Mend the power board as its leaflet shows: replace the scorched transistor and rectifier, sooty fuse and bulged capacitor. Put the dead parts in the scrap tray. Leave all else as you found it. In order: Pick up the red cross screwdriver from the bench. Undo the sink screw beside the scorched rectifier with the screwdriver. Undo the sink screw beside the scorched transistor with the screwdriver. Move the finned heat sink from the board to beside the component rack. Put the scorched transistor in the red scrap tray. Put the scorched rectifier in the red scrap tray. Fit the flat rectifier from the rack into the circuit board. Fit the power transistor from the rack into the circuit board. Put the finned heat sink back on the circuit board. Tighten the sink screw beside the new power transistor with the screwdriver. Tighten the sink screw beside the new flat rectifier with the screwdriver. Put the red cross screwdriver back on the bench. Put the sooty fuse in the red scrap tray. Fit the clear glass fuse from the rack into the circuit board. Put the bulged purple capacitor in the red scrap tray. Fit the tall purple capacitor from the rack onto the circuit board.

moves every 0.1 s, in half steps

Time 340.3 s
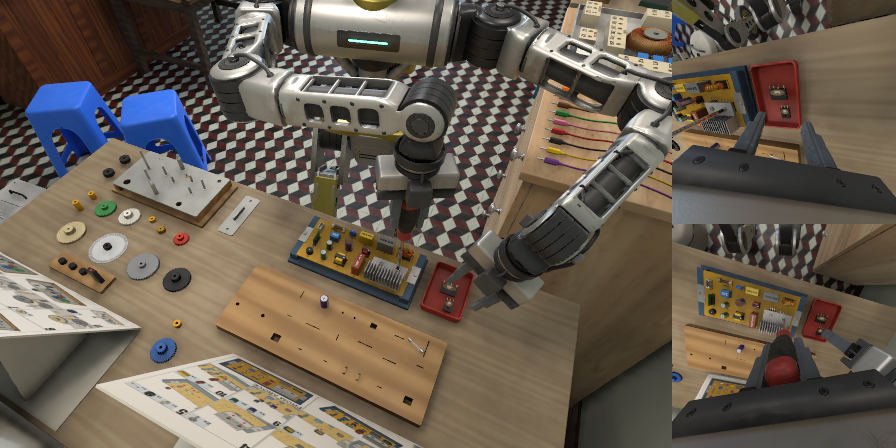C551 R526628354499600500600501492029e463584387 L552658339469594515564532430050e621593379

R500500500500610498500
R502500500500608498500
R502500502500608500500
R502502502500610500500e500508500
R502502502500610498500 Le500496500
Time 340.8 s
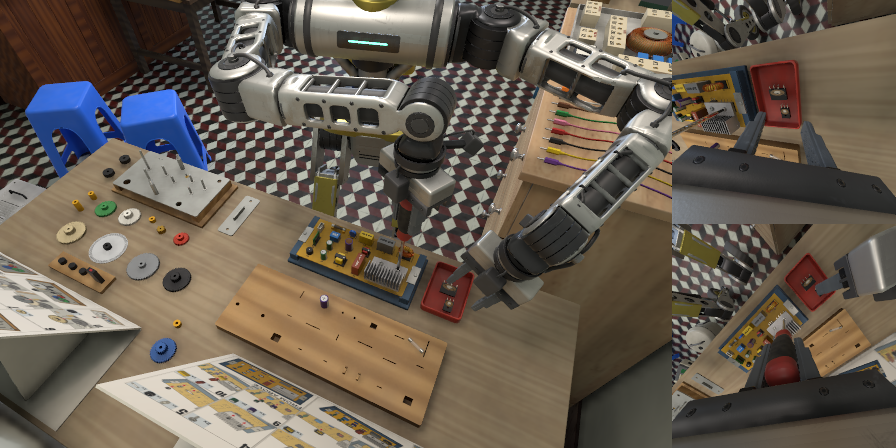C551 R526628354499600500545500411029e463584387 L552658339469594515564532430050e621594379

R502502502500610498500
R502502500500610498500
R502502500500608498500
R502502500500608498500
R502502500500610498500e500508500
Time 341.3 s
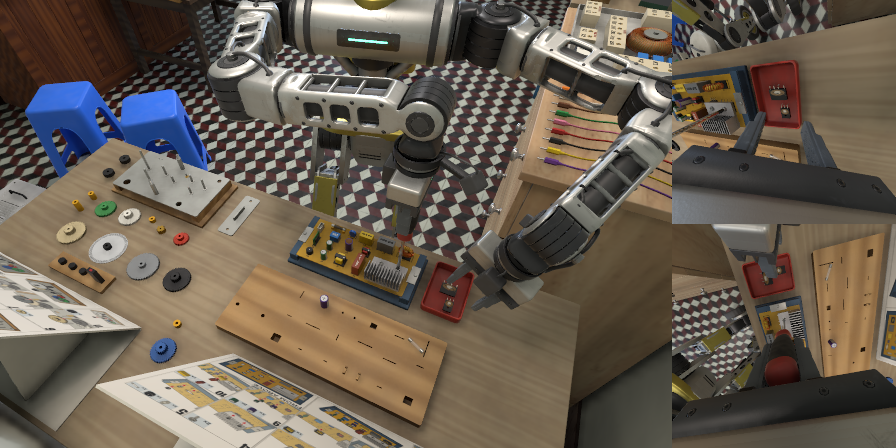C551 R526628355499600500448500415029e462584387 L552658339469594515564532430050e620593379

R502502500500610498500
R502502500500610498500
R502502500500610498500
R502502498500610498500
R502502498500610498500
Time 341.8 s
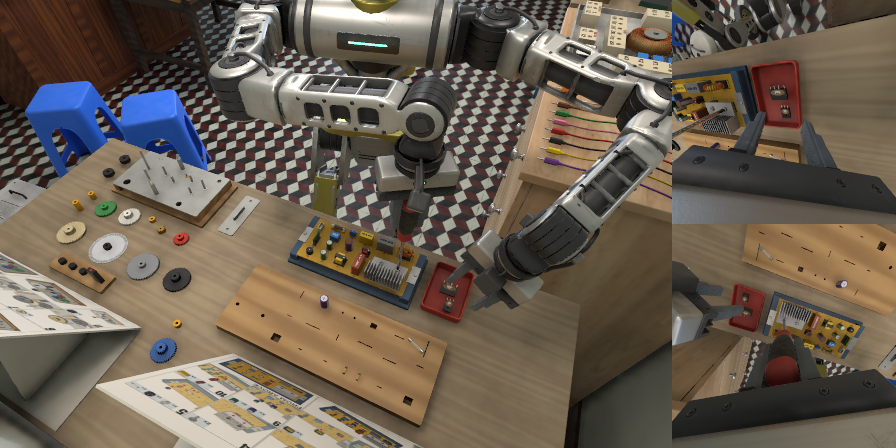C551 R526628354499600500400499501029e463584387 L552658339469594515564532430050e621594379

R502502498500608498500e500506498
R502502498500598498500
R502502500498582498500
R502500500498548498500
R502500498500516498500
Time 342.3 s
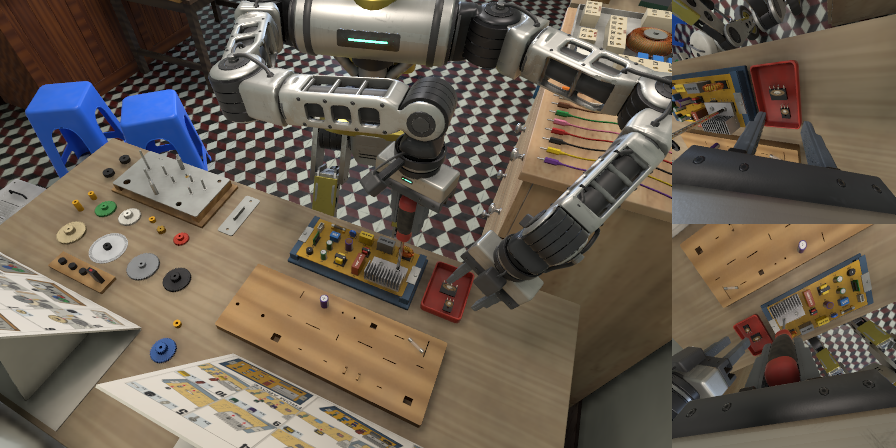C551 R526628354499600500423499564029e463584387 L552658339469594515564532430050e620593379

hold
hold
R502496500
R502492500
R502490500
R500492498500496498500
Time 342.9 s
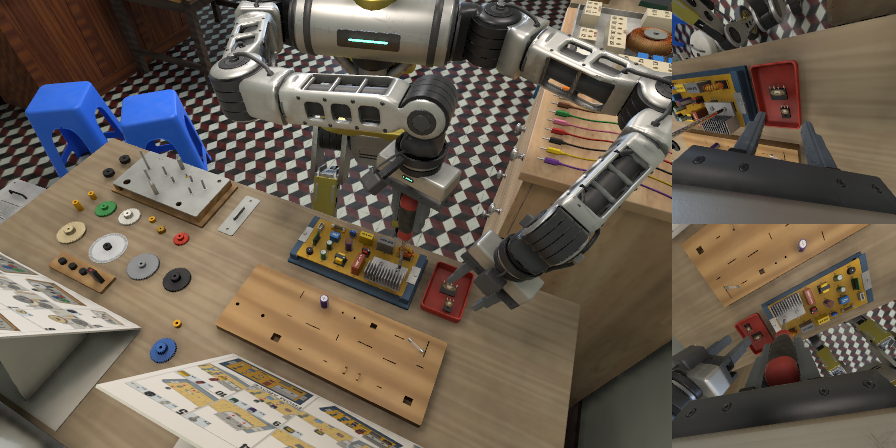C551 R526627354500600500423500564029e463584387 L552658339469594515564532430050e620593379

R498496498500468500500
R498498500500434500500
R500498502500410500500
R500498500498396500500
R500500500498392500500
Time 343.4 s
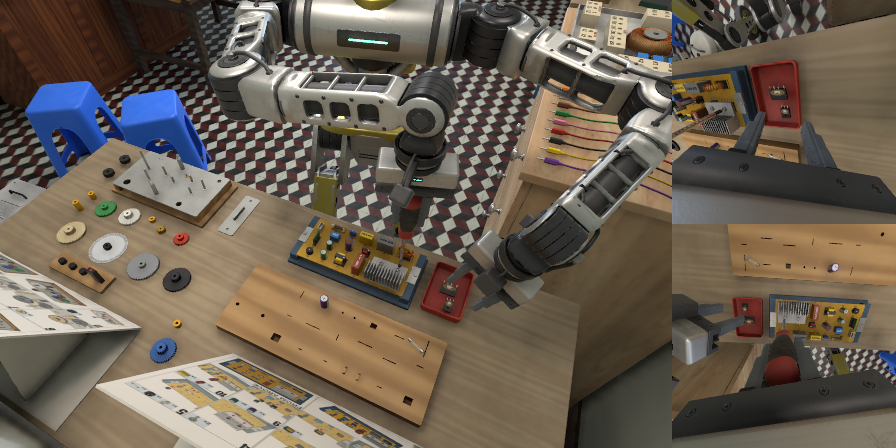C551 R526626354500600500400500507029e463583387 L552658339469594515564532430050e620593379

R498500500500392500500
R498500500500390500500
R500500500500390500500
R500500502500392500500
R500500502500392500500
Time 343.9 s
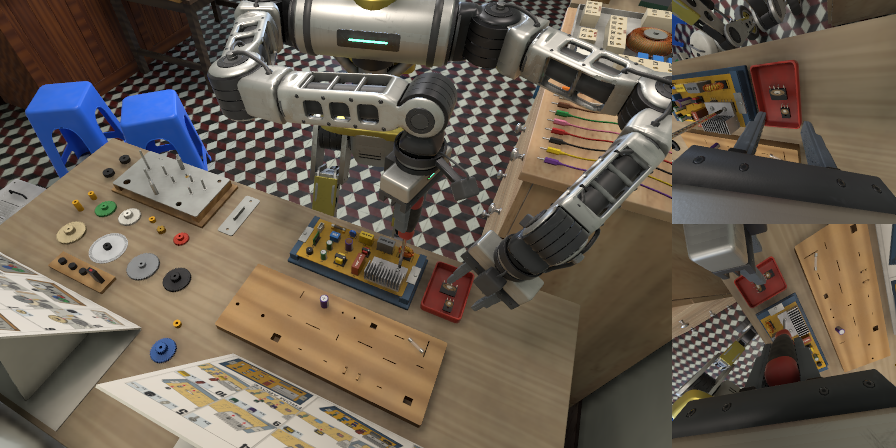C551 R526627354500600500442500419029e462583387 L552658339469594515564532430050e620593379

R498500502500390500500
R498500502500390500500
R500500500500390500500
R500500498500390500500
R500498500500390500500
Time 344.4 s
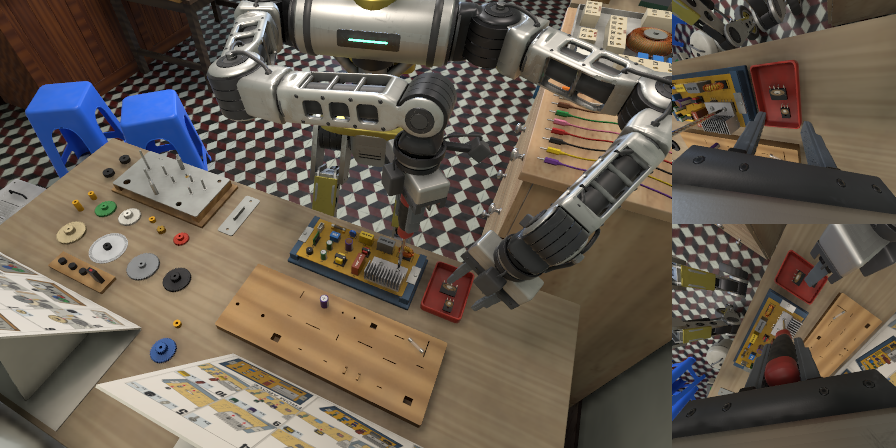C551 R526627354500600500540500408029e462583387 L552658339469594515564532430050e620593379

R498498500500392500500
R500498500500392500500
R500500498500390500500
R500500500500390500500
R500500500500390500500
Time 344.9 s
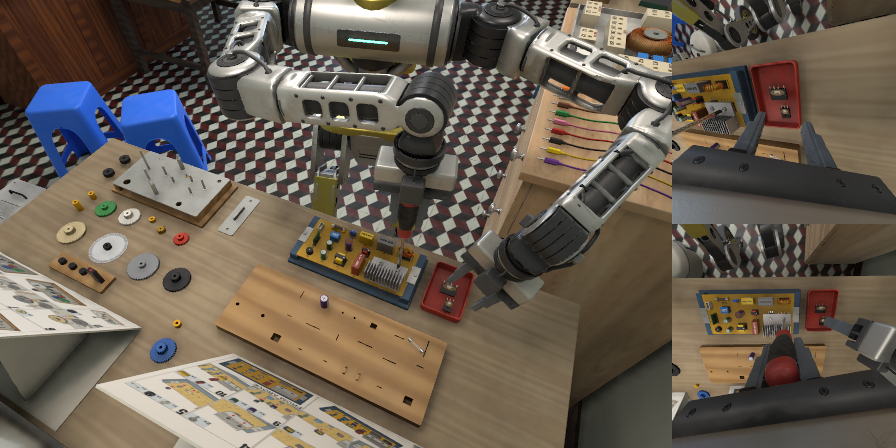C551 R526626354500600500599500486029e462583387 L552658339469594515564532430050e620593379

R500500500500390500500
R502500500500392500500
R502500500500402500500e502508500
R500500500500418500500
R500502498500452500500
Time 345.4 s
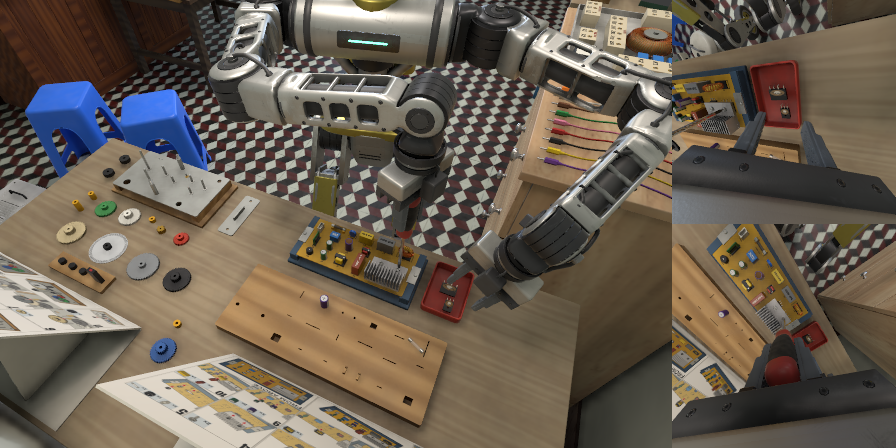C551 R526627354500600500570500571029e463584387 L552658339469594515564532430050e621593379

R500506498
R500510500500498500500
R500508500
hold
hold
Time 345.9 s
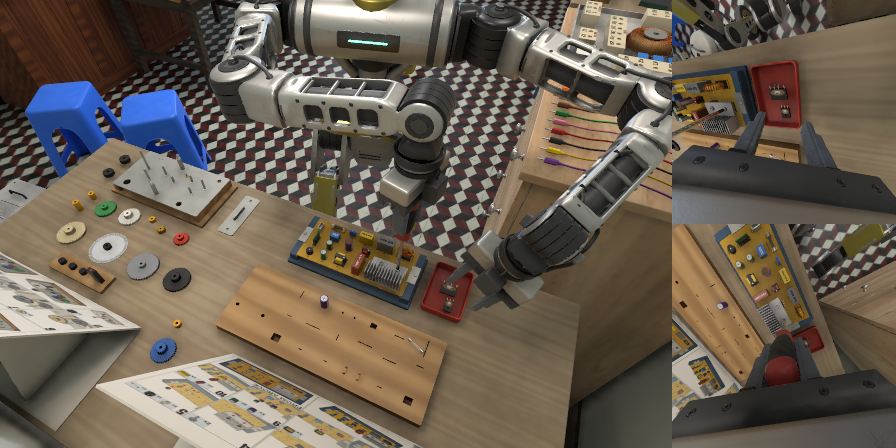C551 R526628354500600500565500576029e463585387 L552658339469594515564532430050e621593379

hold
R502500500500534500500
R502500500500570500500
R500500500498592498500
R500500502498602498500
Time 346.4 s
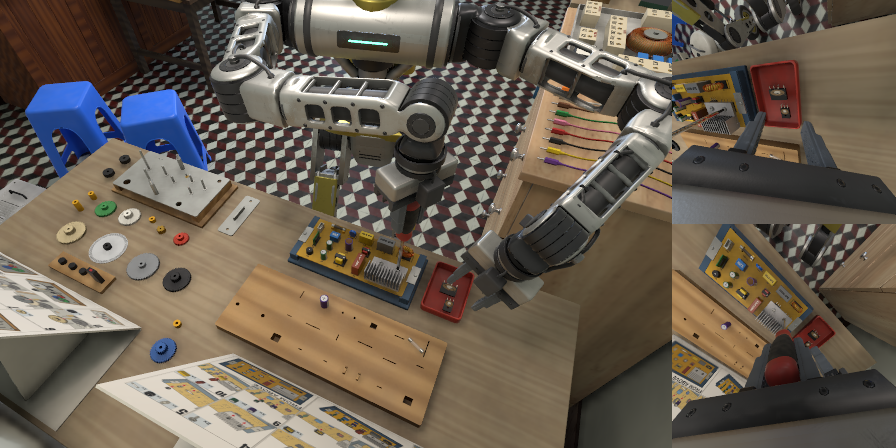C551 R526628354499600500591501541029e463585387 L552658339469594515564532430050e621593379

R500500500500608498500
R500500500500608498500
R500500500500610498500
R502500502500610500500
R502500500500610500500e500508500
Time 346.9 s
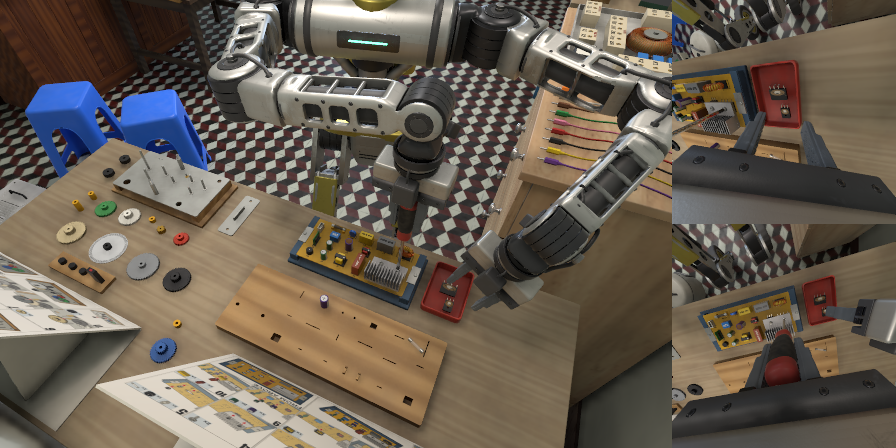C551 R526628354499600500583500444029e462584387 L552658339469594515564532430050e621593379

R502500502500608498500
R500500500500608498500
R502500500500610498500
R502500500500610498500
R502500500500610498500
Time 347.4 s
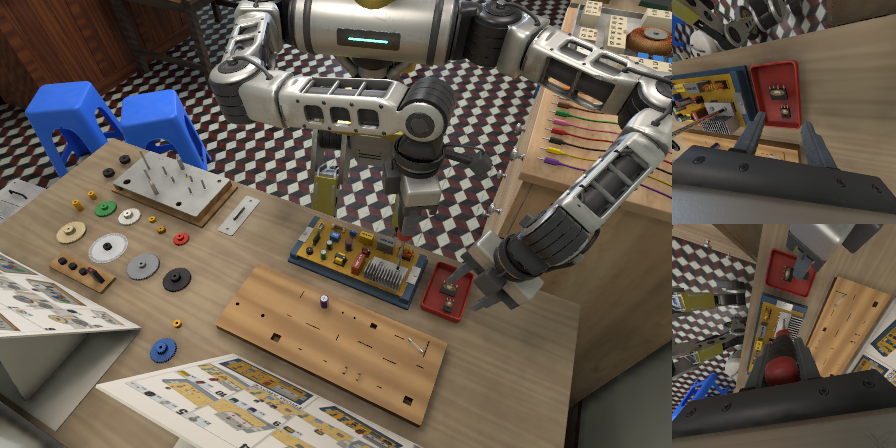C551 R526628354499600500496500400029e462585387 L552658339469594515564532430050e620592379

R504500500500610498500
R504500500500610498500
R504500500500608498500
R502500500500608498500
R502500500500610498500
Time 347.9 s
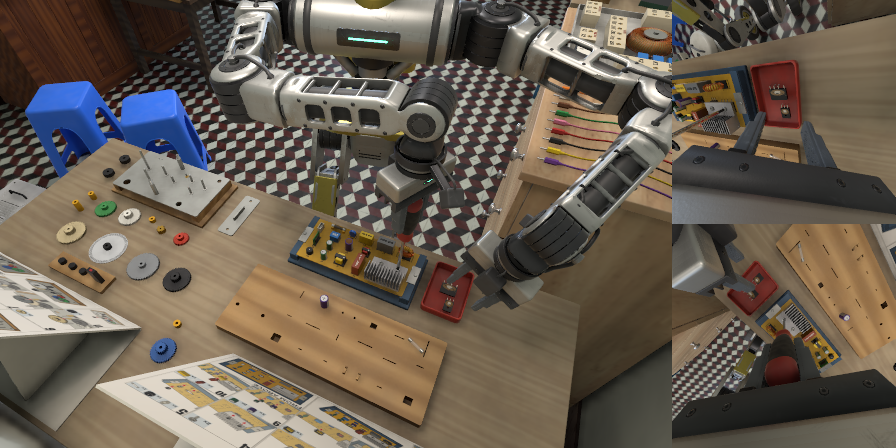C551 R526628354499600500413499451029e463585387 L552658339469594515564532430050e620592379

R502500500498610498500
R502500500498610498500
R502500498500608498500e500508500
R502500498500598496500
R502500498500582498500
